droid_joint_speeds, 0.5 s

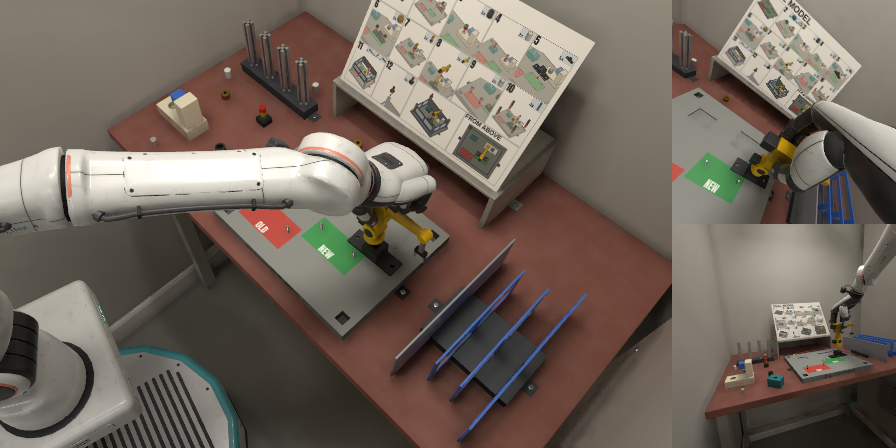R joints 18 12 91 14 53 -62, 692 -106 187, 5 0 -100, 97 26 5, 21, tips 22 45 176, 34 87 178, 9 87 177, -14 59 80, -31 59 73. Torso joints 425. Base. Camera 357 -501 956, 28 45 -85, 85 -52 0

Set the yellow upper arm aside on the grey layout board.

[-0.33, -0.53, 0.58, -0.19, -0.22, 0.51, 0.96, 0.000, 0.000, 0.000, 0.000, 0.000, 0.000, 0.000, 0.000, 0.000, 0.001, 0.003, -0.002, 0.000, 0.000, 0.000, 0.000, 0.000, 0.000, 0.000]
